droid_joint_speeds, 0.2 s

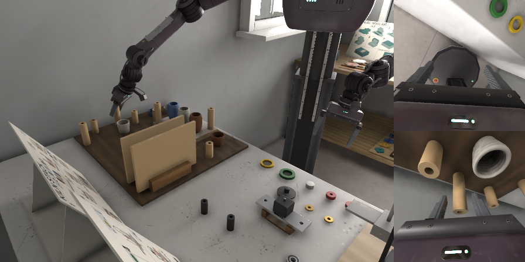R joints 28 66 -64 40 -33 -14 -41, 357 -770 781, 10 -49 -86, 98 20 0, 53. L joints -42 32 -27 124 -5 -56 49, 213 115 789, 22 -19 -96, 5 -98 20, 110. Torso joints 818. Base. Camera 1228 82 1322, -78 -40 -49, -45 89 -1

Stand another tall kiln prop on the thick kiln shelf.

[0.00, 0.00, 0.00, 0.00, 0.00, 0.00, 0.00, 0.80, 0.00, 0.00, 0.00, 0.00, 0.00, 0.00, 0.00, 0.00, 0.000, 0.000, 0.000, 0.00]
